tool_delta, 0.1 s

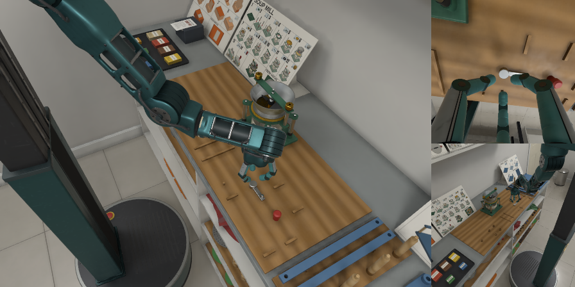R 124 786 553, 0 100 0, 13 0 -99, 32, tips 0 -24 152, 21 12 152, -21 12 152. Base. Camera 864, 0 76 65, 100 0 0

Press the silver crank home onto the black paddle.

R500500506500500500499t500500500i500500499m500500500 B500500500
